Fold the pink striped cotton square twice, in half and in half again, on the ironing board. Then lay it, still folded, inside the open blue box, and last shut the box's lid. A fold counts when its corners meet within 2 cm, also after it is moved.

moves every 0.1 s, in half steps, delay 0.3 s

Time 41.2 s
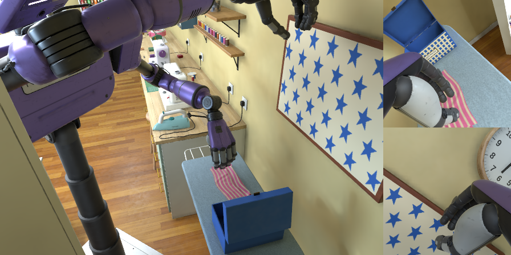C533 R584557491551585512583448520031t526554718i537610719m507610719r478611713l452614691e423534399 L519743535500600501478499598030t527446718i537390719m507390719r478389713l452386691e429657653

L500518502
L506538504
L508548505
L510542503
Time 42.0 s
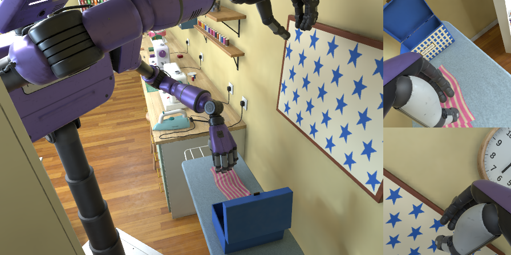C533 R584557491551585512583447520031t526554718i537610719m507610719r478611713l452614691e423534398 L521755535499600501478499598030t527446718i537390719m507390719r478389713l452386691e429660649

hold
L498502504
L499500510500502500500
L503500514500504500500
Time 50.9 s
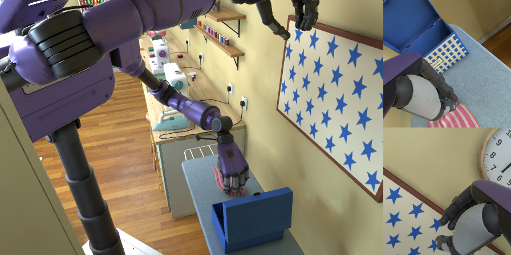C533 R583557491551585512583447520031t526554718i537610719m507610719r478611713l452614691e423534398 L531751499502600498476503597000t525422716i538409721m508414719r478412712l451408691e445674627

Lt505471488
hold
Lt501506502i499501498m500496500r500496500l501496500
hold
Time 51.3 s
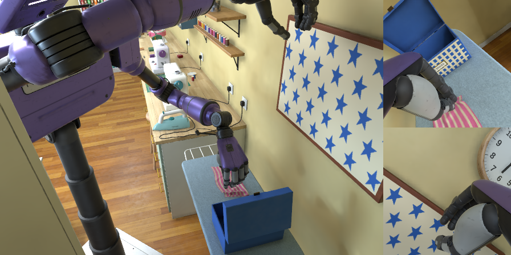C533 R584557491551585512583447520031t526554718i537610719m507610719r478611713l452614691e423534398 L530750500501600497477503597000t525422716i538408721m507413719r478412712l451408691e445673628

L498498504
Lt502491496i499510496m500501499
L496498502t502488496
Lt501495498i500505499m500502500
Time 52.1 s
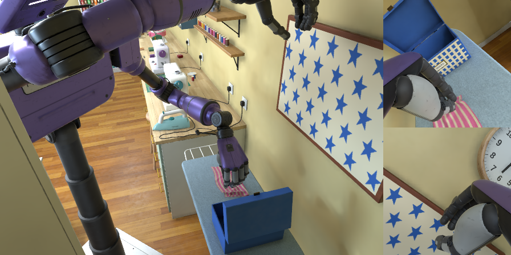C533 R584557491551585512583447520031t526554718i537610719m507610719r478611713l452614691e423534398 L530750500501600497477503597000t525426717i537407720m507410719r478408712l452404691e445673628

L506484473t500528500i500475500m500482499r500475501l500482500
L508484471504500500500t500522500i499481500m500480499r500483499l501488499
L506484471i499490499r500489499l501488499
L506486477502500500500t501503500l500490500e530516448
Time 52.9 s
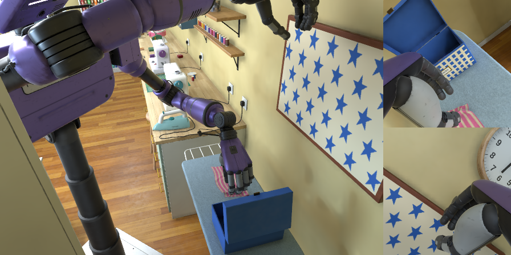C533 R584557491551585512583447520031t526554718i537610719m507610719r478611713l452614691e423534398 L533745491500600501477499597051t526457717i537380720m507380719r478380712l452377691e452676619

Lt500499500
hold
L498502504500500500500t500500501r500499500
L499518510502500498500t500501500
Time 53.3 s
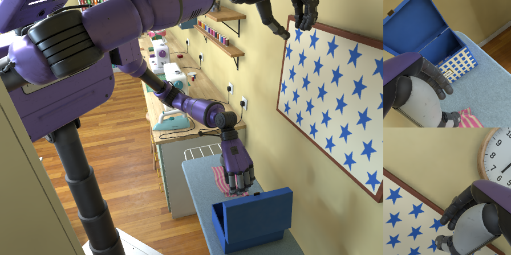C533 R584557491551585512583447520031t526554718i537610719m507610719r478611713l452614691e423534398 L534745490500600500477500597051t526457717i537380719m507380719r478379712l452376691e452676618

L499534516504500496500
L497544518
L497544516502500498500
L499538510
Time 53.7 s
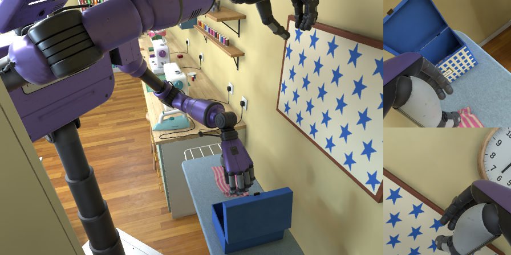C533 R584557491551585512583447520031t526554718i537610719m507610719r478611713l452614691e423534398 L534747491501600502477499597051t526457718i537380719m507380719r478378712l452376691e452676618

L498530504
L498524502
L498518500
L498508502
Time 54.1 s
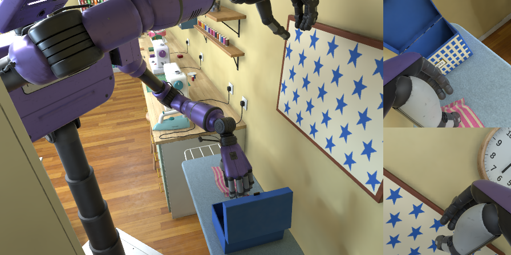C533 R584557491551585512583447520031t526554718i537610719m507610719r478611713l452614691e423534398 L534757494502600503477498597051t526457717i537380719m507380719r478378712l452376691e450678618

Li500498501
hold
hold
L496506506t500496500i500502501m500505500r500504500l500505500
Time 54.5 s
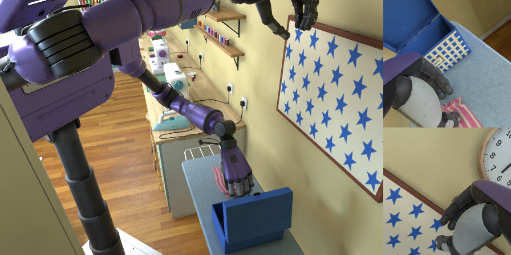C533 R583557491551585512583447520031t526554718i537610719m507610719r478611713l452614691e423534398 L534759493502600502477499597051t526457717i537381719m507380719r478378712l452376691e449678618

L497506508i500503500
L497506510t500496500i500504500m500505500r500504500l500505500
L495506512t500496500i500506500m500505500r500504500l500505500
L495506512i500505500r500504500l500506500
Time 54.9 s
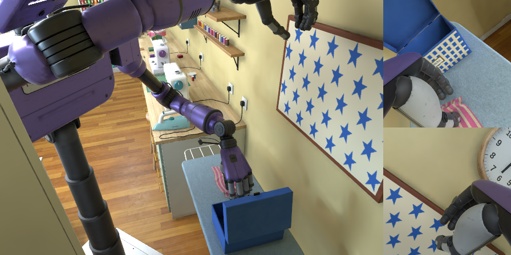C533 R583557491551585512583447520031t526554718i537610719m507610719r478611713l452614691e423534398 L534759493503600502477499597045t526454717i537382719m507384719r478382712l452380691e449678618

L495506512t500497500i500505500m500505500r500504500l500506500
L495506510t500497500i500506499m500505500r500504500l500506500
L495506510t500496500i500506500m500505500r500504500l500506500
L495506510t500496500i500506500m500505500r500504500l500506500
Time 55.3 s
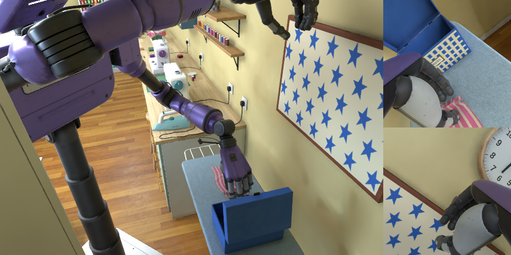C533 R584557491551585512583447520031t526554718i537610719m507610719r478611713l452614691e423534398 L534759495503600501477499597037t526450717i537385720m507389719r478386712l452386691e448677619

L495506512t500496500i500505500m500505500r500504500l500506500
L495506512t500496500i500507499m500505500r500504500l500506500
L495506512t500496500i500507499m500505500r500504500l500506500
L495506510t500496500m500505500r500504500l500506500
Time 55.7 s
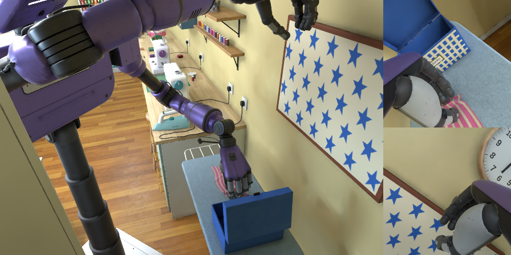C533 R583557491551585512583447520031t526554718i537610719m507610719r478611713l452614691e423534398 L534759496503600502477499597025t527445717i537391720m507396719r478392712l452395691e448677620

L495506510t499496500i500505500m500505500r500504500l500506500
L495506510t499496500m500505500r500504500l500506500
L495506512t500496500i500505500m500505500r500504500l501506500
L495506512t500496500i500506500m500505500r500504500
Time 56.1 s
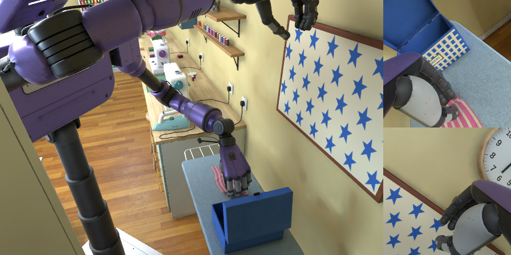C533 R584557491551585512583447520031t526554718i537610719m507610719r478611713l452614691e423534398 L533759497503600502477499597014t526440717i537396720m507403719r478397712l451403692e447677621

L495506512t500496500i499506500m500505500r500505500
L495506512t500496500i499507499m500505500r500505500
L495506512t500495500i500507499m500505500r500505500
Lt500495500i500507500m500503500r500505500
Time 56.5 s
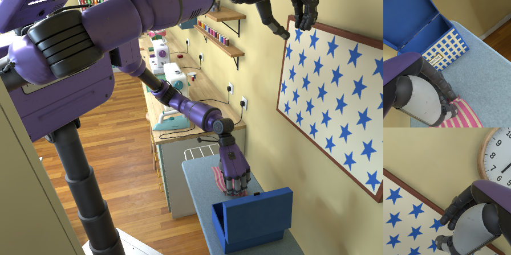C533 R584557491551585512583447520031t526554718i537610719m507610719r478611713l452614691e423534398 L533759498503600502477499597005t526436717i537401720m507408719r478402713l452408692e447676623

L496506506t500495500r500505500
Lt500495500i500507499r500505500
Lt500494500
Lt500497499i500505499
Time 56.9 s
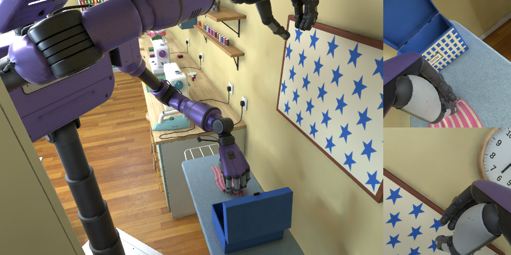C533 R583557491551585512583447520031t526554718i537610719m507610719r478611713l452614691e423534398 L533759499503600502477499597000t526431718i537407721m507413720r478409713l452408692e447676623

Lt501484495i499512496m500504498
Lt503471489i498519493m500507496
Lt504462484i497523490m501509495
Lt504463485i497523491
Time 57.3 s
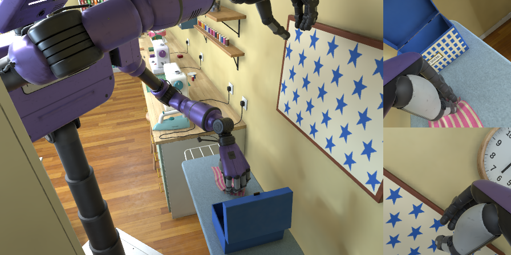C533 R584557491551585512583447520031t526554718i537610719m507610719r478611713l452614691e423534398 L533759499503600502477499597000t526430718i537408721m507414719r478412713l452408692e447676623

L494504506
L495486512498500500500e509506485
L495466518496500500500
L496452520494500502500
L495452518494500504500
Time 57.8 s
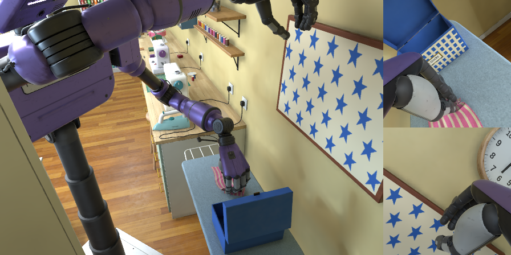C533 R584557491551585512583447520031t526554718i537610719m507610719r478611713l452614691e423534398 L533759500502600502477499597000t526428718i536408721m507413719r478412713l452408692e446676624

L495472510
L498490504
L498500502500500502500
hold
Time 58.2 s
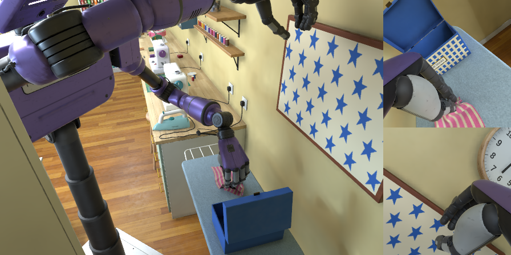C533 R583557491551585512583447520031t526554718i537610719m507610719r478611713l452614691e423534398 L532750503502600497477503597000t526428718i536408721m507413719r478412713l452408692e445672630

hold
L498512494502500500500
L499526486504500500500
L501530484
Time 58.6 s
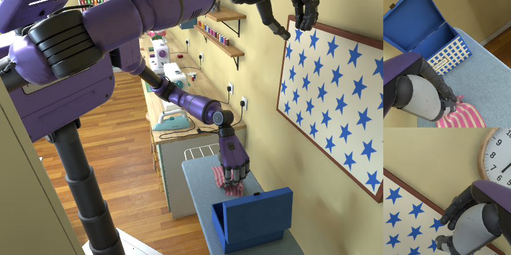C533 R584557491551585512583447520031t526554718i537610719m507610719r478611713l452614691e423534398 L532750503501600497477503597000t526428718i536408721m507413719r478412713l452408692e446672629

L503526488502500500500
L499520490
L500516494500498498500
L498508498500498498500
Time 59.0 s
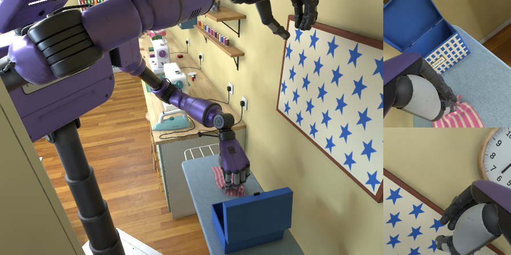C533 R584557490551585512583447520031t526554718i537610719m507610719r478611713l452614691e423534398 L533755500500600500477500597000t526428718i536408721m507413719r478412713l452408692e448674624

hold
hold
hold
hold
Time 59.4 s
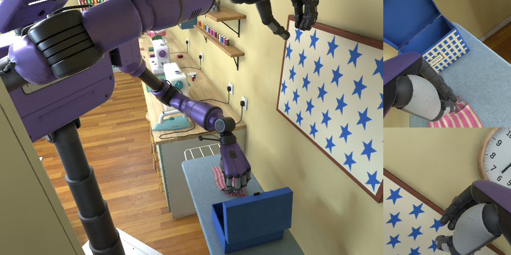C533 R583557491551585512583447520031t526554718i537610719m507610719r478611713l452614691e423534398 L533758499500600500477500597000t526428718i536408721m507413719r478412713l452408692e448676623

hold
Lt504471488i499518493m500505497r500496501l499497500
Lt502497496i500493500m500487500r499482502l499489501
L498500500t500527501i500473500m500475501r500473501l498476501
Lt500538502i499469500m500469501r501472499l499474500
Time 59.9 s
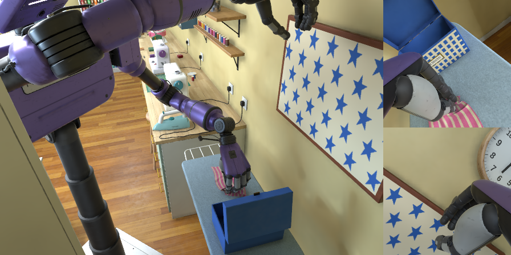C533 R584557491551585512583447520031t526554718i537610719m507610719r478611713l452614691e423534398 L533758499500600500477500597000t526428718i537408721m507413719r478412713l452408692e447676623

Lt500535502i500478499m500479499r501483498l501476499
Lt500515500i500488499m500484500r500487499l501484499
Li500495499l501491499
hold
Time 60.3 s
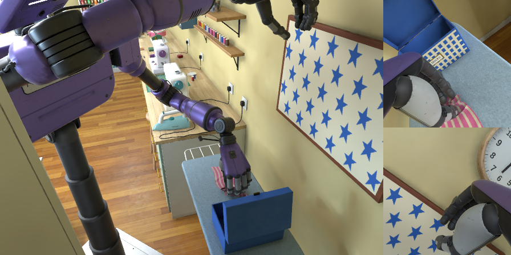C533 R584557491551585512583447520031t526554718i537610719m507610719r478611713l452614691e423534398 L533758499500600500477500597047t526456718i537380721m507384720r478382713l450381692e447676623

Lt500499500
hold
hold
L498498500
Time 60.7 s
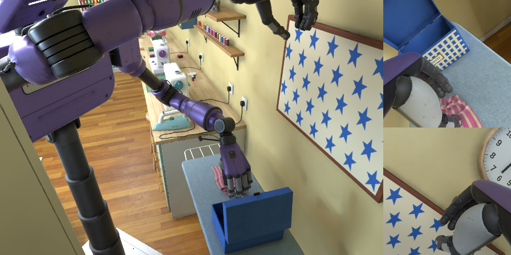C533 R584557491551585512583447520031t526554718i537610719m507610719r478611713l452614691e423534398 L533758499500600500477500597064t526463718i537373720m507373720r478372713l452369691e447676623

L500498498
L500498496
L500494496
L500490496
L500482494
L499472492
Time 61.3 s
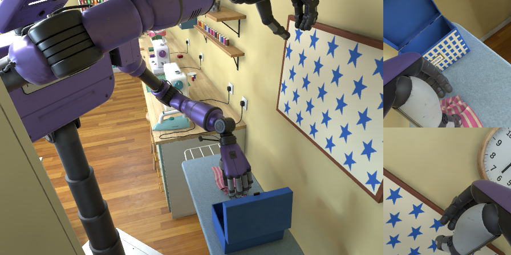C533 R584557491551585512583447520031t526554718i537610719m507610719r478611713l452614691e423534398 L533758498500600500477500597064t526463718i537373720m507373720r478372713l452369691e448676622

L499464492
L500460494
L500466494
L500472494e524508468
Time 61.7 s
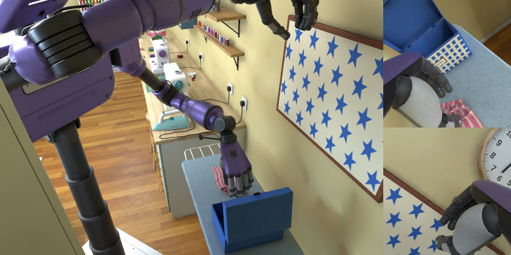C533 R584557491551585512583447520031t526554718i537610719m507610719r478611713l452614691e423534398 L534753496500600500476500597064t526463718i537373720m507373720r478372713l452369691e450675622

L500484498
hold
hold
hold
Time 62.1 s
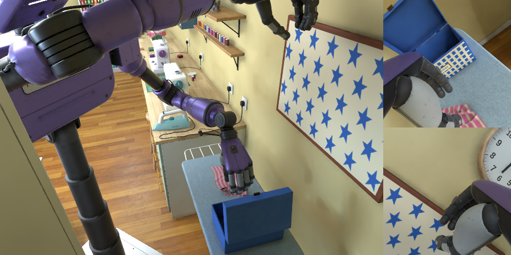C533 R584557491551585512583447520031t526554718i537610719m507610719r478611713l452614691e423534398 L534747494500600500477500597064t526463718i537373720m507373720r478372713l452369691e451675621

hold
L494520506502500498500t500498500i500502500m500501500r500502500l500502500
L491542511506500496500m500502500
L489552511504500496500
L492546507502500496500
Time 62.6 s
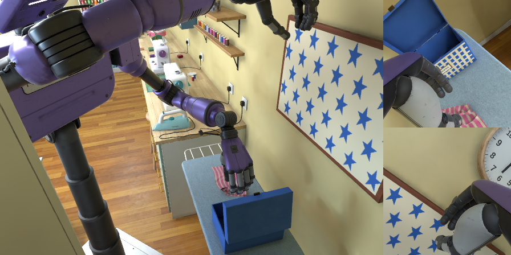C533 R584557491551585512583447520031t526554718i537610719m507610719r478611713l452614691e423534398 L534747495500600500477500597064t526463718i537373720m507373720r478372713l452369691e451675621

L494536504
L496524502
L498512502
Li500499500
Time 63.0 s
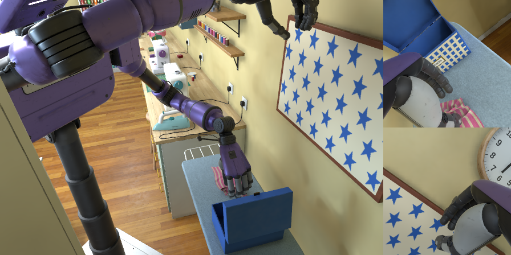C533 R584557491551585512583447520031t526554718i537610719m507610719r478611713l452614691e423534398 L533758496502600503477497597060t526461718i537375720m507375720r478374713l452371691e448677621

hold
Li500498500
hold
L496506506t500495500i500503501m500506500r500505500l500505500
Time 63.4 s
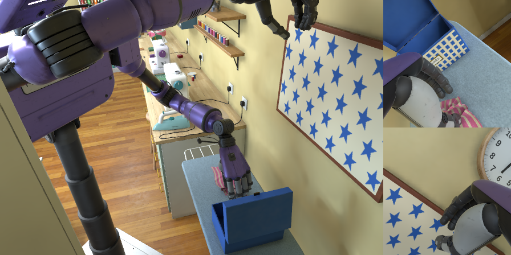C533 R583557491551585512583447520031t526554718i537610719m507610719r478611713l452614691e423534398 L533759496503600502477499597059t526461718i537376719m507375720r478374713l452371691e448677621

L495506508
L495506510t500495500i500504500m500506500r500505500l500505500
L495508514t500495500i500507500m500506500r500505500l500505500
L495508514t500496500m500506500r500505500l500505500
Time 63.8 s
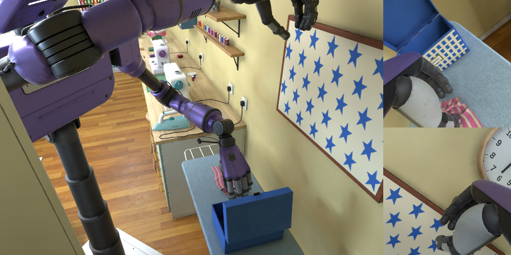C533 R583557491551585512583447520031t526554718i537610719m507610719r478611713l452614691e423534398 L533759496503600502477499597053t526458718i537376720m507380720r478378713l452375691e447677621

L493506515t500496500i500507500m500506500r500505500l500505500
L493508515t500495500i500508499m500506500r500505500l500505500
L495508514t500495500i500508499m500506500r500505500l500505500
L495508512t500495500i500508500m500506500r500505500l500505500
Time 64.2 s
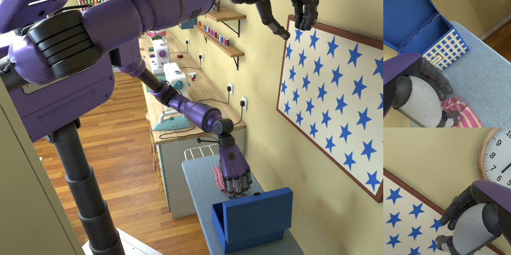C533 R583557491551585512583447520031t526554718i537610719m507610719r478611713l452614691e423534398 L533759498503600501477499597044t526453718i537380720m507386720r478384713l451380691e447676623

L495506512t500495500i500506500m500506500r500505500l501505500
L495506512t500495500i500507500m500506500r500505500l501505500
L495508512t500495500i500508499m500506500r500505500l500505500
L495508512t499495500i500508499m500506500r500505500l500505500
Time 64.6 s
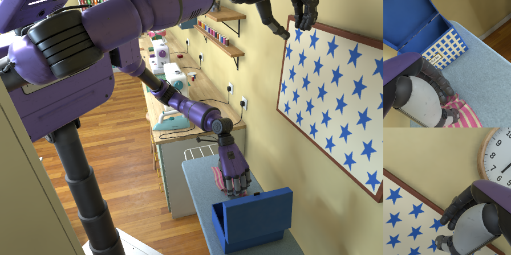C533 R583557491551585512583447520031t526554718i537610719m507610719r478611713l452614691e423534398 L532759499503600501476499597031t527447718i537387720m507394720r478390713l451386691e446676624

L495508512t499495500i500508500m500506500r500505500l500505500
L495506512t500495500i500506500m500506500r500505500l500505500
L495506512t500495499i500507499m500506499r500505500l500505500
L495508512t500495500i500508499m500506499r500505500l500505500
